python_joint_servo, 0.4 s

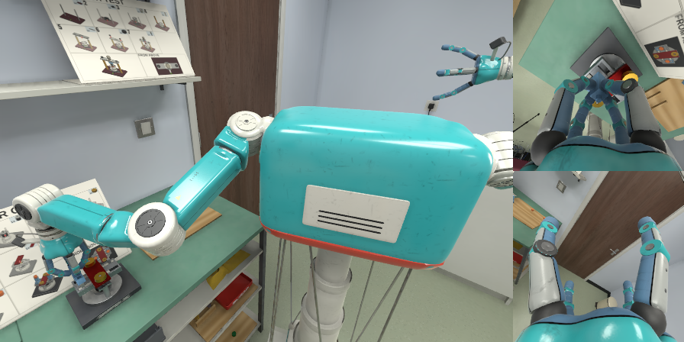R joints 43 56 20 120 -64 74 -90, 363 -235 620, 31 94 -14, 94 -33 -8, 126, tips 0 -73 123, 72 0 123, 0 72 123, -72 0 123. L joints -59 21 84 79 -120 98 -21, -293 664 150, 1 0 -100, 32 95 1, 12, tips 0 14 123, 13 0 122, 0 -11 123, -12 0 123. Torso joints 589. Base. Camera -559 65 668, 85 28 -45, 31 -95 1
right.servo_j([0.754, 0.976, 0.352, 2.090, -1.119, 1.288, -1.572])
right.gripper.move(0.126)
right.move_thumb(0.000, -0.073, 0.123)
right.move_index(0.072, 0.000, 0.123)
right.move_middle(0.000, 0.072, 0.123)
right.move_ring(-0.072, 0.000, 0.123)
left.servo_j([-1.025, 0.374, 1.460, 1.385, -2.097, 1.715, -0.365])
left.gripper.move(0.012)
left.move_thumb(0.000, 0.014, 0.123)
left.move_index(0.013, 0.000, 0.122)
left.move_middle(0.000, -0.011, 0.123)
left.move_ring(-0.012, 0.000, 0.123)
torso.move(0.589)
base.move(0.000, 0.000, 0.000)

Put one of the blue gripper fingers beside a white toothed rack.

left.servo_j([-1.015, 0.369, 1.446, 1.373, -2.106, 1.694, -0.373])
left.gripper.move(0.000)
left.move_thumb(0.000, -0.001, 0.114)
left.move_index(-0.006, 0.000, 0.111)
left.move_middle(0.000, 0.012, 0.108)
left.move_ring(0.009, 0.000, 0.110)
